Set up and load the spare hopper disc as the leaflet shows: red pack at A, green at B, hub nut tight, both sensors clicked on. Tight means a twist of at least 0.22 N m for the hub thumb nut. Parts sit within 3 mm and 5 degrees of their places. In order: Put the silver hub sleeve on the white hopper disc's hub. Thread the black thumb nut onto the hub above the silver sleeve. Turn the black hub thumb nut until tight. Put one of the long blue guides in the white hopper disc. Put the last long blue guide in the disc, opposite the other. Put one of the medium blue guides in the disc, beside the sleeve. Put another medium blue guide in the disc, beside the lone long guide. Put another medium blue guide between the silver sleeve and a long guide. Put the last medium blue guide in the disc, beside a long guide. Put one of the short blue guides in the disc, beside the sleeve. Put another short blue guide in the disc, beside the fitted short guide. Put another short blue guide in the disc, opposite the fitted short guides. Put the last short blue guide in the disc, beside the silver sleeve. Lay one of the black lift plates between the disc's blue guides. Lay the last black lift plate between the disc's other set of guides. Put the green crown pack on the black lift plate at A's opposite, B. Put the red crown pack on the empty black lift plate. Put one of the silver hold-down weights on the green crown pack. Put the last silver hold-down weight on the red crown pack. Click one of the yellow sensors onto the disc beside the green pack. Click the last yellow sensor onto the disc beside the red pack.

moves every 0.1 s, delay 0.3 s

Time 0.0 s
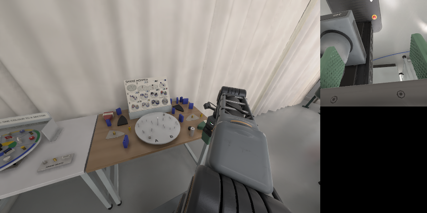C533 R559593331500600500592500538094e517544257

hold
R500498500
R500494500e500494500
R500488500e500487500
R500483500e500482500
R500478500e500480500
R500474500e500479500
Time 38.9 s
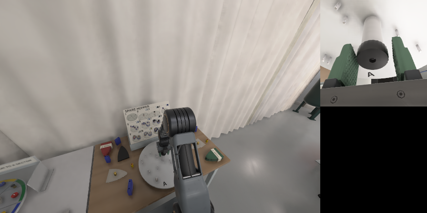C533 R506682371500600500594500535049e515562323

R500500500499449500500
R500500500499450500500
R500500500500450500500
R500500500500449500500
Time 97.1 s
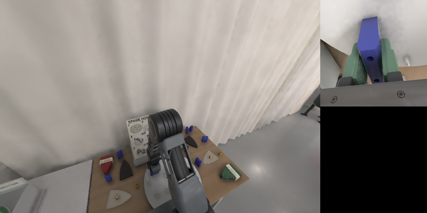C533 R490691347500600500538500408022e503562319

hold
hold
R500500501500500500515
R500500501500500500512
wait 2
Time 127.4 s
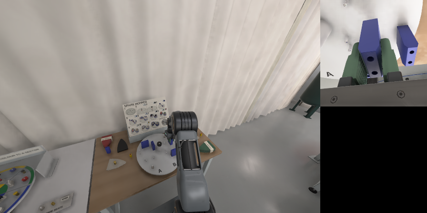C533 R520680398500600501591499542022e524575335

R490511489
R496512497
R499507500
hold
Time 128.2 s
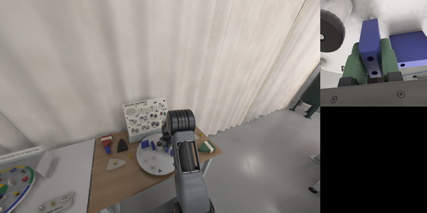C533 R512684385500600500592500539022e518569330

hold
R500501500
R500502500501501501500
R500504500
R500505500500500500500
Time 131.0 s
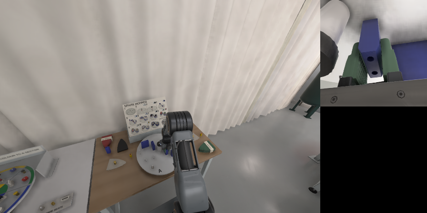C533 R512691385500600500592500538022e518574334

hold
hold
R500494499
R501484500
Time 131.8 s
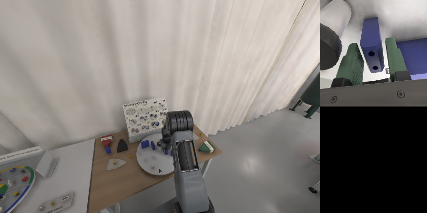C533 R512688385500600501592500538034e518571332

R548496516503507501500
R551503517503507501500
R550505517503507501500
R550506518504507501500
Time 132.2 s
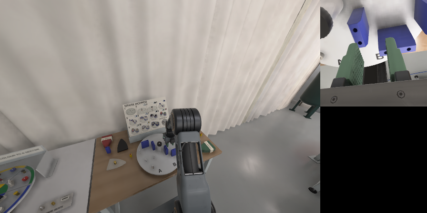C533 R520675388499600502594500535034e523565327

R551506517504507500500
R551506516504507500500
R550505516504507500500
R549505516504507500500
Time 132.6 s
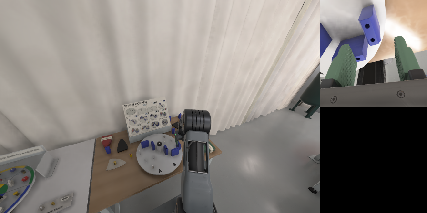C533 R543677395497600508597501524060e535569330

R547505516504507500500
R547505515504507500500
R549506515504507500500
R551506516504507500500
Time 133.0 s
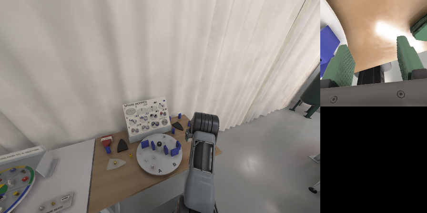C533 R565679402498599513599500514061e546576333

R549507516504507500500
R545507515503507500500
R537508512503506499500
R530511509503505499500
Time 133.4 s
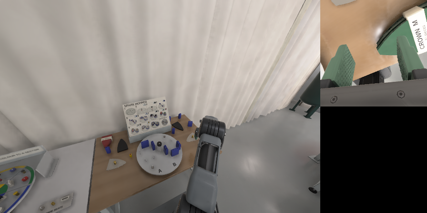C533 R587682409499598519600500503061e556587335

R521512506
R512511504501501500500
R505508502
hold
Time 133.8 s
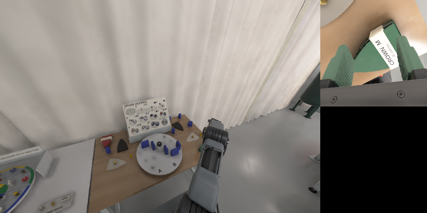C533 R605686415501597523600500494061e564601337

R500501500
hold
hold
B503500500
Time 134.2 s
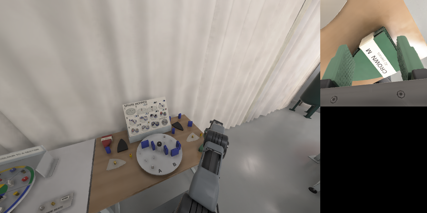C533 R608689415501597524600500493061e566607337

B512500500
B524500500
B536500500
B546500500
B554500500
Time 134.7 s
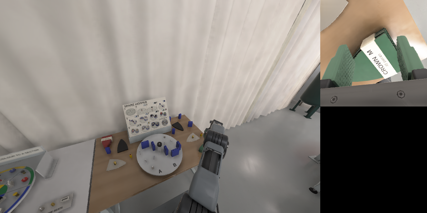C533 R608689416501597524600500493061e566607338

B560500500
B562500501
B561500501
B558500500
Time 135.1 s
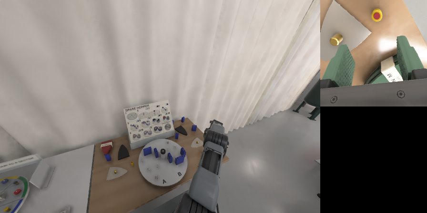C533 R608689416501597524600500493061e566607338

B552500500
B544500500
B533500500
B521500500
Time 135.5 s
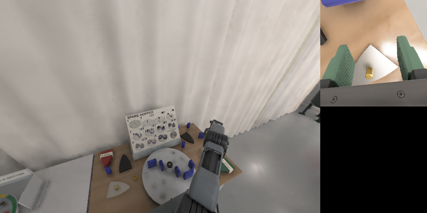C533 R608689415501597524600500493061e566607337

B508500500
hold
hold
hold
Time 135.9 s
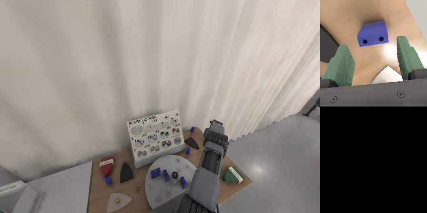C533 R608690415502597524600500493061e567607337

hold
hold
R500508500
R501517500
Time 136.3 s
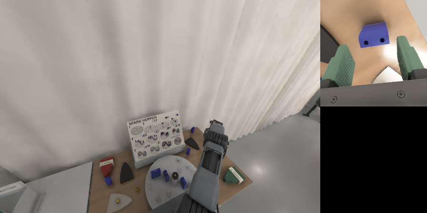C533 R608689415501597524600500493061e566607337

R501521500
R500520500
R500517500
R500513501
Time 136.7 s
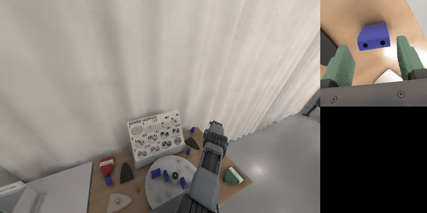C533 R608693415501597524600500493061e567610338

hold
R500501500
R500500499500500500473
hold
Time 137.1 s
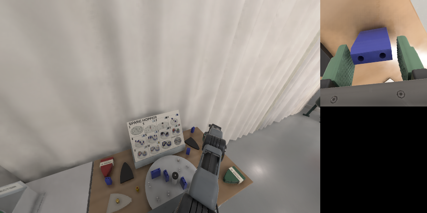C533 R608701416501597524600500493061e567616338

R500500500
hold
hold
hold
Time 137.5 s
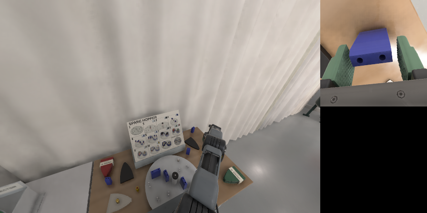C533 R608701415501597524600500493061e567616338

hold
hold
R500498500
R500488500
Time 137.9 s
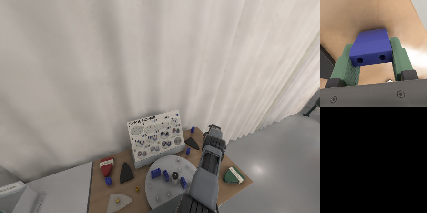C533 R608701415501597524600500493044e567616338

R499475500
R495462498500503500500
R490455493500506500500
R482454487500508500500
R474458482500509500500
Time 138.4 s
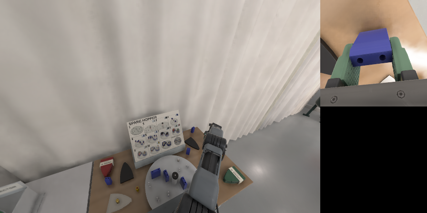C533 R608696415501597524600500493044e567612338

R467464479499510500500
R462470477499510500500
R459475475499510500500
R456479474500510501500
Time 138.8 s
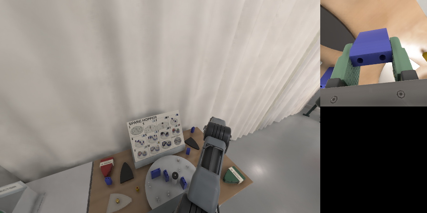C533 R601677410505597524598500481044e561588333

R454483475500510501500
R453486475499510500500
R451490475499510500500
R452493476500510500500
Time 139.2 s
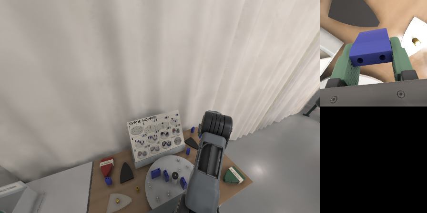C533 R583665400508597523594500466044e550568325

R452495476500511501500
R452497476499511501500
R451499475499510500500
R451500475500510500500
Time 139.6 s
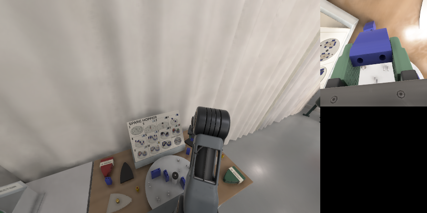C533 R562660389512597522588500452044e538557315

R452500474500510500500
R454500472500510501500
R454500471500510501500
R454501470499510500500
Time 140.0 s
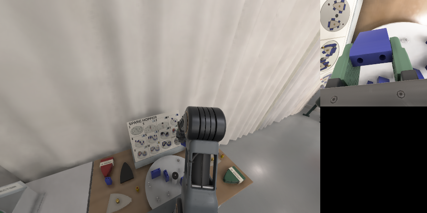C533 R540659378515597519579500439044e528551308

R454501469499510500500
R455501468500510501500
R457501465500511501500
R460501463499511500500
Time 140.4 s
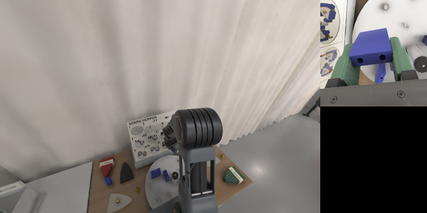C533 R520659365518597517569500427044e520548301

R462503462499510500500
R463507460500510501500
R465512458500510501500
R468518459499510501500
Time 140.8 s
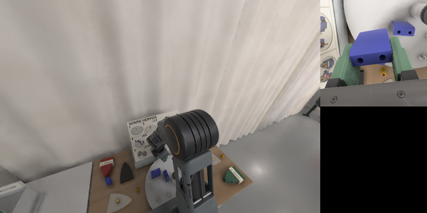C533 R501660350520597514556500417044e515546294

R475527467499508500500
R483534476499506500500
R491535487
R497532496500501501500
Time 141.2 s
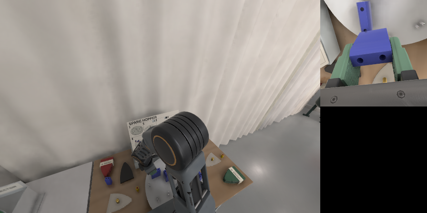C533 R486665332522597511543501410044e508547291

R499525500
R499517500
R499508500
hold
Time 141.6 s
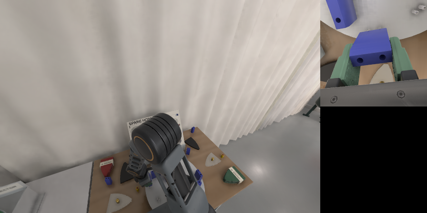C533 R481679325522597509538500408044e496553298

hold
hold
R499500500
R498501501500500499500
